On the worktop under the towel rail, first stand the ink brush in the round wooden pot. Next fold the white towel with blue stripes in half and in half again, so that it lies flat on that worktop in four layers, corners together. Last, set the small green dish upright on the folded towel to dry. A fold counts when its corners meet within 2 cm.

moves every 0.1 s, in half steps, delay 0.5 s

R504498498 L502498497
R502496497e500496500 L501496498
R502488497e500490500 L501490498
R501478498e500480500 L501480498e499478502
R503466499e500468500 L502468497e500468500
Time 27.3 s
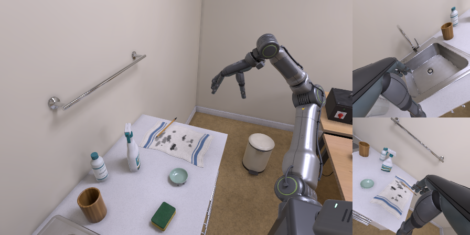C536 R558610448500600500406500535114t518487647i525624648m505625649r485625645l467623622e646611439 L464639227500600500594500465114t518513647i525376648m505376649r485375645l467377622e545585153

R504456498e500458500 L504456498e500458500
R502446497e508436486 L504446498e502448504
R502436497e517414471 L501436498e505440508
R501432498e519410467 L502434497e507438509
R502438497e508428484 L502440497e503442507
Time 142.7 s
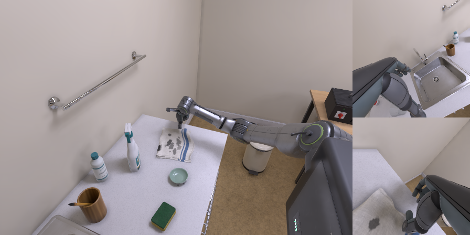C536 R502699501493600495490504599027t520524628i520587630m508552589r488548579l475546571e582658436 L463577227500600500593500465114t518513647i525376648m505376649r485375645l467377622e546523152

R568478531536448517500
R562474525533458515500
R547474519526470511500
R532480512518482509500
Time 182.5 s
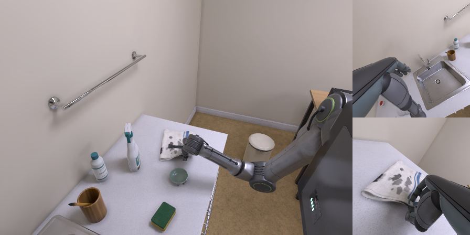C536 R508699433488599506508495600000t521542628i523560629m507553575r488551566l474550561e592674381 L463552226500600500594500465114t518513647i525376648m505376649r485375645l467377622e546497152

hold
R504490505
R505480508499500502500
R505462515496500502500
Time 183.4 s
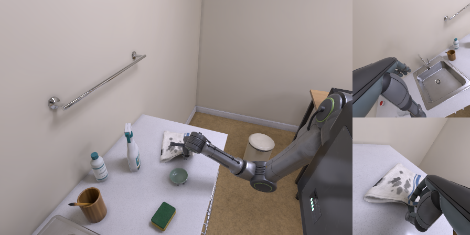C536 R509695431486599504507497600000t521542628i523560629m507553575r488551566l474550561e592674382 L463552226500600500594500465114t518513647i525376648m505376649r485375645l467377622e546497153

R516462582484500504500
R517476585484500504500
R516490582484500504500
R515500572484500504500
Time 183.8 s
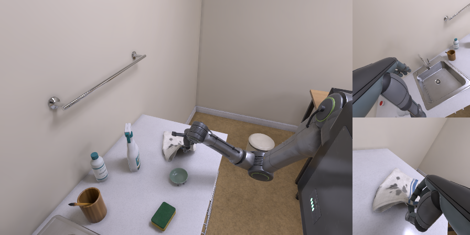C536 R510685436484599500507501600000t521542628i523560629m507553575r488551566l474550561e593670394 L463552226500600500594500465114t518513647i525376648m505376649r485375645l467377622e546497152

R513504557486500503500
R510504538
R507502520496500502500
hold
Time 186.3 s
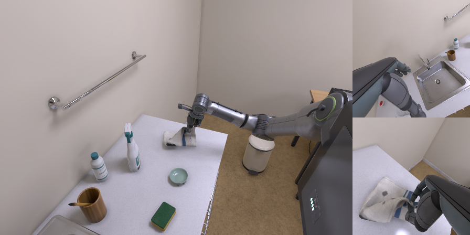C536 R514684467479595477510526596000t521542628i523560629m507553575r488551566l474550561e604647429 L463552227500600500594500465114t518513647i525376648m505376649r485375645l467377622e546497152

hold
hold
hold
R501504503497500501500
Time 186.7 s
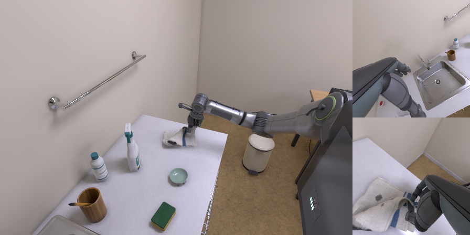C536 R515691473479593471513532594000t520542628i523560629m507553575r488551566l474550561e603644431 L463552227500600500594500465114t518513647i525376648m505376649r485375645l467377622e546498152

R502510508496500500500
R502518515493500500500
R504526521491500499500
R505532524489498498500
R505534524489498498500
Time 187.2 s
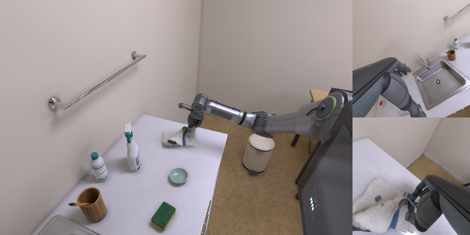C536 R515691473478593471513532594000t520542628i523560629m507553575r488551566l474550561e603644431 L463552227500600500594500465114t518513647i525376648m505376649r485375645l467377622e546497152

R504530521491498499500
R504526516494500499500
R504520512
R505514508498500499500
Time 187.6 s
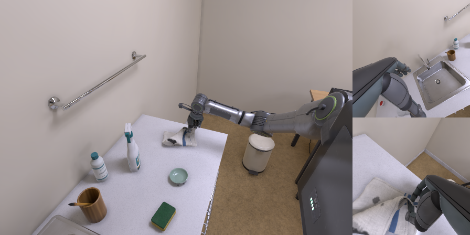C536 R515695476479592466513537592000t520542628i523560629m507553575r488551566l474550561e602643432 L463552227500600500594500465114t518513647i525376648m505376649r485375645l467377622e546497152

hold
hold
hold
hold
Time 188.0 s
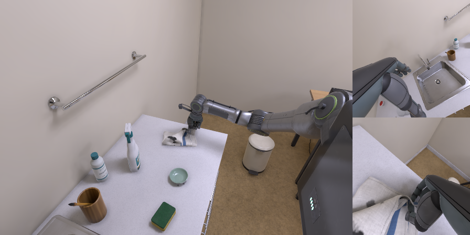C536 R516701480480590461512542590000t520542628i523560629m507553575r488551566l474550561e599642432 L463552227500600500594500465114t518513647i525376648m505376649r485375645l467377622e546498152

Rt501508496i501495497m500500501r500500501l500500501
Rt500497499i499508500m500498504r500499502l501498503
R502496501502500501500t500487501i498517501m500500507r500498506l501499505
R502496501503500499500t499483501i497521501m500499508r500498506l501498505
R502494501t499486501l500499504
R502494501503500499500t499492501i498512500m500500507r500500502
Rt499497499i499507500m500500505r500500502l500500502
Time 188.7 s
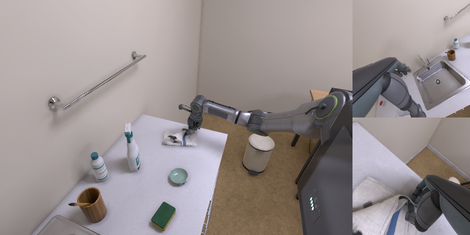C536 R516702480481590460512543590000t520542628i523560629m507553575r488551567l474550561e598642432 L463552227500600500594500465114t518513647i525376648m505376649r485375645l467377622e546498152

R502496501504500500500t500498499r500500502l501500502
R502496501r500500502
R502496501r500500502l500500502
R502494501503500499500r500500502l500500502
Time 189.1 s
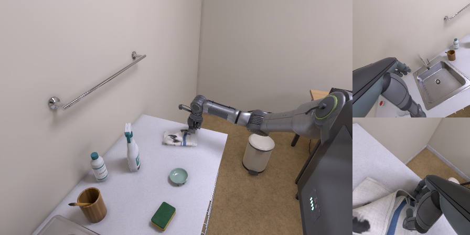C536 R516702481481590461512541590021t520527629i520581629m507552583r488549573l474547566e598642432 L463552227500600500594500465114t518513647i525376648m505376649r485375645l467377622e546497152

hold
R503496502504500500500r500499501
R503498502505500499500r500499501
R506498506514500497500r500499501
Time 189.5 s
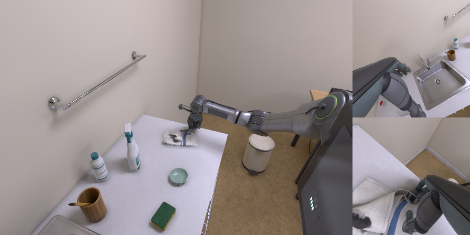C536 R516702481481591463512540591028t519524628i519588629m507552588r488549575l475547569e598642432 L463552227500600500594500465114t518513647i525376648m505376649r485375645l467377622e546497152

R507500509522500494500
R509504512528500491500
R509506512531498491500
R510506515531498491500
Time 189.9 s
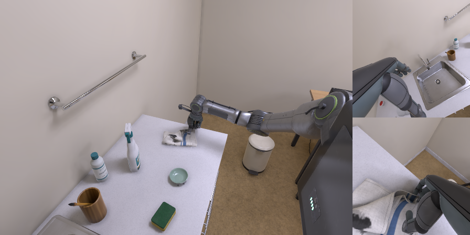C536 R516701482481591464512538591028t519524628i519588629m507552588r488549577l474547571e598642432 L463552227500600500594500465114t518513647i525376648m505376649r485375645l467377622e546497152

R510504518527500493500
R510504518525500494500
R511502521522500494500
R511502521517500494500
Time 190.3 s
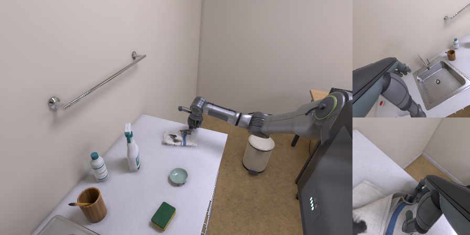C536 R517702484484595475513528595028t519524628i519588629m507552588r488548578l474547571e599645430 L463552227500600500594500465114t518513647i525376648m505376649r485375645l467377622e546497152

R511502521514500497500
R510502522510500499500
R509500524
R511492525
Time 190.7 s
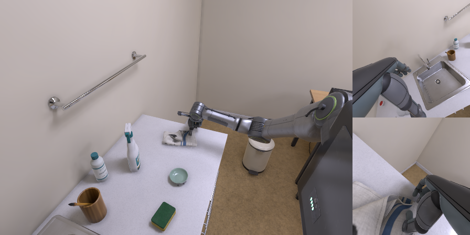C536 R519703488489599491514511598028t519524628i519588629m507552588r488548578l474547571e599649426 L463552227500600500594500465114t518513647i525376648m505376649r485375645l467377622e546497152

R509482524
R511470521
R512460514
R520452498500498500500
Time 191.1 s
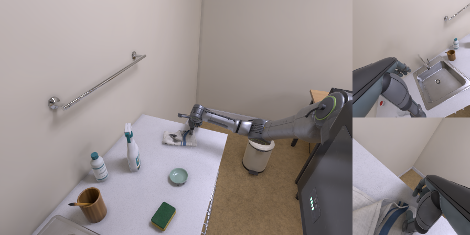C536 R521704492491600500513501599028t519524628i519588629m507552588r488548578l474547571e599650425 L463552227500600500594500465114t518513647i525376648m505376649r485375645l467377622e546497152

R528448477500496500500
R534448459500494500500
R534450451500492500500
R531458456
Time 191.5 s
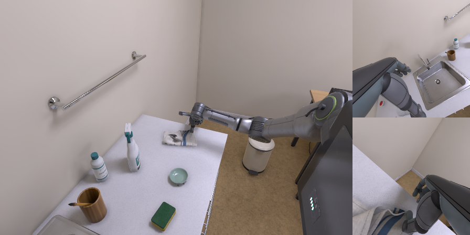C536 R522702497491600501514500599028t519524628i519588629m507552588r488548578l474547571e600648427 L463552227500600500594500465114t518513647i525376648m505376649r485375645l467377622e546497152

R524468463498496499500
R513480478
R506490490498498499500
R502496497
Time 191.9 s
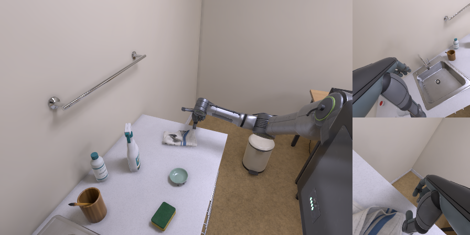C536 R526693495491600501512500599028t519524628i519588629m507552588r488548578l474547571e607645430 L463552227500600500594500465114t518513647i525376648m505376649r485375645l467377622e546498152

hold
hold
hold
hold
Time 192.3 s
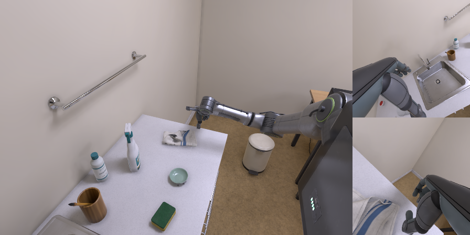C536 R530688488491600501509500600028t519524628i519588629m507552588r488548578l474547571e614644431 L464552227500600500594500465114t518513647i525376648m505376649r485375645l467377622e546497153

R494498490500496500500
R486498480500490500500
R471498462501482498500
R459496448501474498500
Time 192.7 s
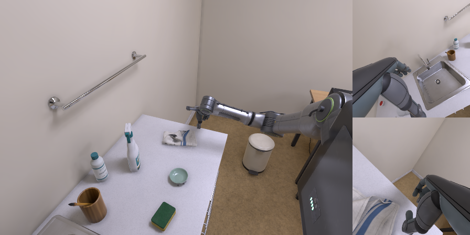C536 R531687488491600501508500600028t519524628i519588629m507552588r488548578l474547571e614644431 L463552227500600500594500465114t518513647i525376648m505376649r485375645l467377622e546497153

R447496433499468497500
R442498426499464497500
R441498427499466497500
R447498433501468498500
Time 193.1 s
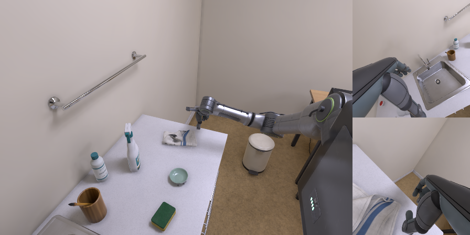C536 R529687486492600500505500600028t519524628i519588629m507552588r488548578l474547571e614644431 L464552227500600500594500465114t518513647i525376648m505376649r485375645l467377622e546497153

R459498448501474498500
R473498463500482500500
R486498480500490500500
R496498491
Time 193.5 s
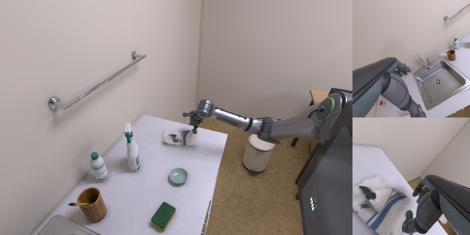C536 R520687475494600499486500599028t519524628i519588629m507552588r488548578l474547571e610649427 L463552227500600500594500465114t518513647i525376648m505376649r485375645l467377622e546497153

hold
hold
R507500509497508501500t500502500i500498500
R510504522496516500500t501505500i501495500
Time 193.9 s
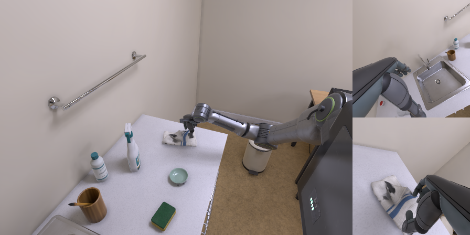C536 R513687466495600499472500596028t519524628i519588629m507552588r488548578l474547571e606654421 L463552227500600500594500465114t518513647i525376648m505376649r485375645l467377622e546497153

R518510544494530499500t500504499i500496499m500500499
R527516560494542499500t500501500i500499500m500501500
R533520573493550500500t500500501i500499500m500500501
R532526575493550500500t500504500i501494499m500500499r500500499l501500499
R527530567494540499500t500501500i500499500m500499500r500500501l501499500
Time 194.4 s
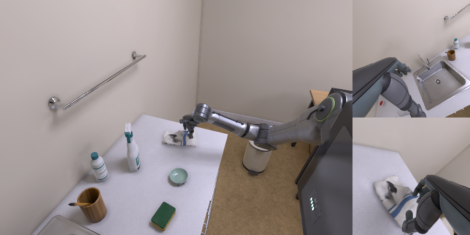C536 R513687466495600498471500596027t519524628i519587629m507552588r488548578l474547571e605654421 L463552227500600500594500465114t518513647i525376648m505376649r485375645l467377622e546497152

R521538554497528498500t500502499i500499500r499500500
R513540540t500499500i499503501m500500501r500500501
R510542527500506500500
R505538515
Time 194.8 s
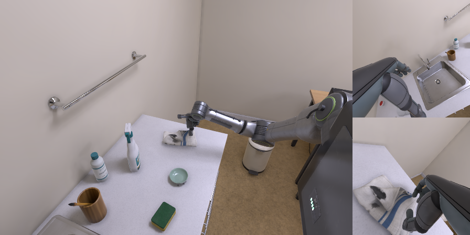C536 R516690475495600495493504600023t520527628i520584629m507552588r488548578l474547571e603651424 L463552227500600500594500465114t518513647i525376648m505376649r485375645l467377622e546497152

R503532507
R501526503
R503522499
R501516498
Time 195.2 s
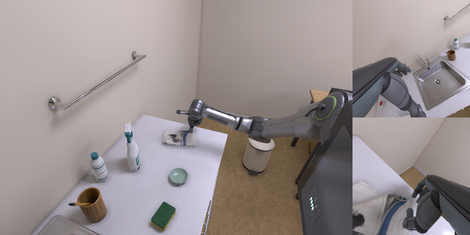C536 R520697486494600493513508599019t520530627i520582629m507551588r488548578l475546571e599648427 L463552227500600500594500465114t518513647i525376648m505376649r485375645l467377622e546498152

R503510499
R503504499
hold
hold
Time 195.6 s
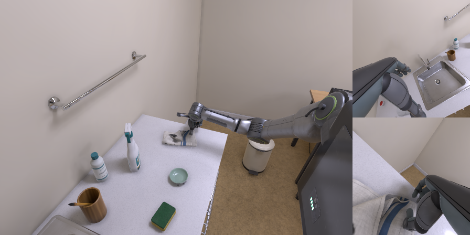C536 R520702488494600492514508599020t520529628i520583630m507552589r488548579l475546571e598649426 L463552227500600500594500465114t518513647i525376648m505376649r485375645l467377622e546498152

R500502496t500503500i500497500
R500502493t501505500i501495500
R501500491
R502500489i501496501
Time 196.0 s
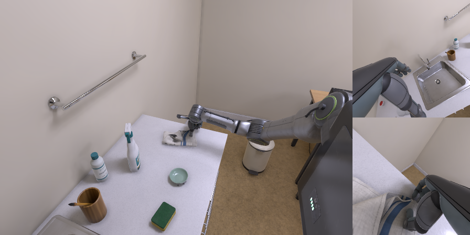C536 R520705488494600493514508599020t520529628i520583629m507552589r488548579l475546571e597650425 L463552227500600500594500465114t518513647i525376648m505376649r485375645l467377622e546497152

R502500489i500496501
R500500488i500495500
Rt500502501i500495500
R501500491t500503501i501495500
R500500493t500503500i501495500
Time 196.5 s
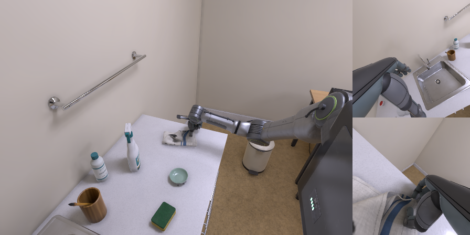C536 R520706487494600493514508599014t520533627i521578629m507552589r488548579l475546571e597650424 L463552227500600500594500465114t518513647i525376648m505376649r485375645l467377622e546497153

R501500491t500503500i501495500
Rt500502500i500495500
Rt500502501i500495500
R502500497t500503501i500495500
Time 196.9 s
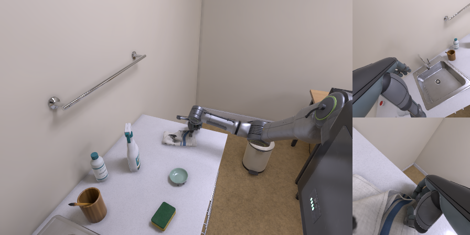C536 R520705486494600493514508599009t521536628i521573630m507552589r488548579l475546571e598651424 L463552227500600500594500465114t518513647i525376648m505376649r485375645l467377622e546497153

Rt500503501i501495500
R502500497t500504500i501494499
Rt500500499i500498499
Rt500504498i500495497m500500499r500500499
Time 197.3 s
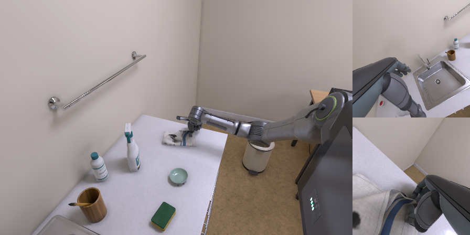C536 R520705485494600493514508599002t521540627i522567630m507552589r488548579l475546571e598651423 L463552227500600500594500465114t518513647i525376648m505376649r485375645l467377622e546497152

R501502498t501508497i502492495m500500496r500500496l500500497
Rt501510496i502490494l501500497
Rm500500496r500500496l501501497
Rm500500496r500500497l501501497
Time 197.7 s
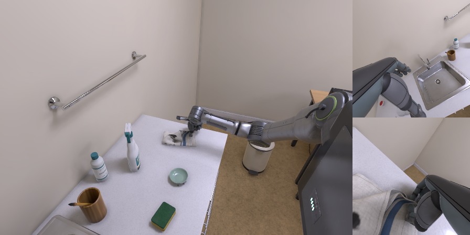C536 R520705484494600493514508599000t521542628i522564631m507552588r488548579l475546571e598652423 L464552227500600500594500465114t518513647i525376648m505376649r485375645l467377622e546497152

Rm500500496r500500497
Rm500500496r500500497l500500497
R501496498m500500496r500501497l500500497
R502492497502500501500m500500496r500501497
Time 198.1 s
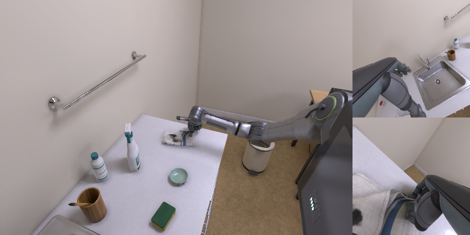C536 R520706484494600493514508599000t521545626i523562629m508552585r489548575l475546568e598652423 L463552227500600500594500465114t518513647i525376648m505376649r485375645l467377622e546497153

R501484494t501507497m500500497r499501497l500501497
R502476492501500503500m500501497r499501497
R499464486501500505500
R500458481m500502498r500502498l500501499
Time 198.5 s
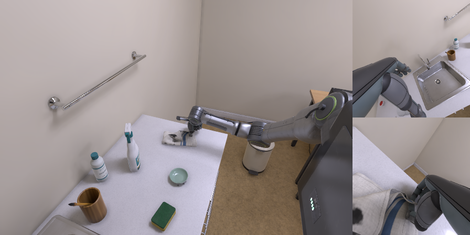C536 R520706484494600493514508599000t521545626i522562629m508552580r489548572l475547565e598652423 L463552227500600500594500465114t518513647i525376648m505376649r485375645l467377622e546497152

R498454473501498505500
R499454471500498504500r500502499l500502499
R499462474500498504500
R500472481
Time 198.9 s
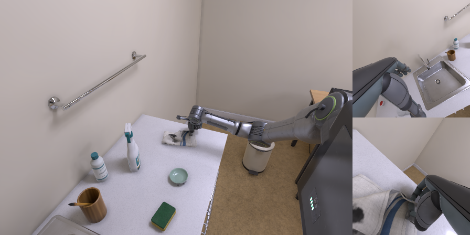C536 R520704483493600494513507599000t521545626i523562629m508552576r488549568l475548562e599652423 L463552227500600500594500465114t518513647i525376648m505376649r485375645l467377622e546497152

R500484488
hold
hold
hold
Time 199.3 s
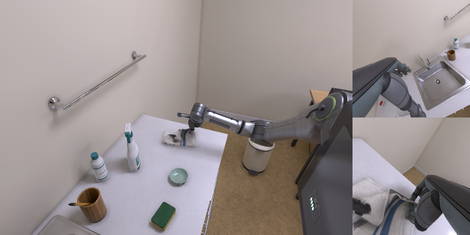C536 R519695479490599494513507599000t521545626i523562629m508554574r488551567l474550560e602651424 L463552227500600500594500465114t518513647i525376648m505376649r485375645l467377622e546497152

R501490491
R498482480501498503500
R496466460503498507500
R495456446505498508500
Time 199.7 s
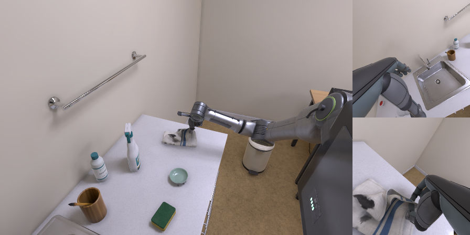C536 R519693477489599494512507599000t521545626i523562629m508554574r488551566l474550560e602651424 L463552227500600500594500465114t518513647i525376648m505376649r485375645l467377622e546497153

R493448430505498508500
R492452420505496508500
R488462411508496507500
R486474406509496505500
R486490406510498503500
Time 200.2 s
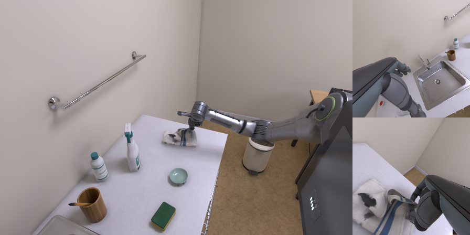C536 R518691474488599495512507599000t521545626i523562629m508554574r488551566l474550560e603651424 L463552227500600500594500465114t518513647i525376648m505376649r485375645l467377622e546497152

R489506409509498501500
R490522419508500498500
R492530432507500497500
R495530450
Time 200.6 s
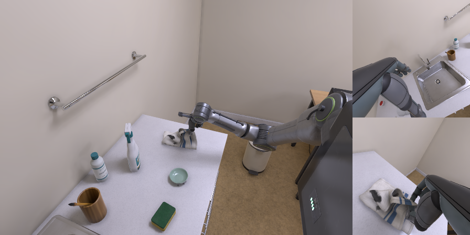C536 R516682462483598498510503599000t521545626i523562629m508554574r488551566l474550560e604656419 L464552227500600500594500465114t518513647i525376648m505376649r485375645l467377622e546497153

R498524468504500498500
hold
R501506494
hold
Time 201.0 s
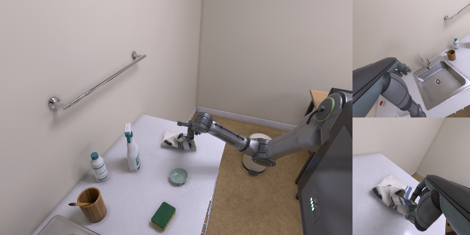C536 R514682446482598504508497600000t521545626i523562629m508554574r488551566l474550560e600666404 L463552226500600500594500465114t518513647i525376648m505376649r485375645l467377622e546497153

hold
hold
hold
hold
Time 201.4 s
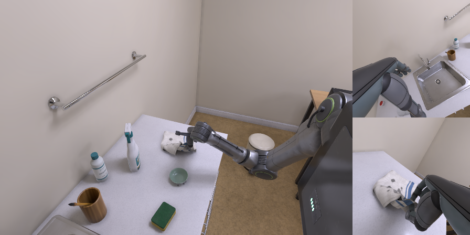C536 R513687439483598507508495600000t521545626i523562629m508554574r488551566l474550560e597671393 L463552226500600500594500465114t518513647i525376648m505376649r485375645l467377622e546497153

R503498502
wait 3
R504498509497500501500
R504500521495500501500
R507502539490500501500
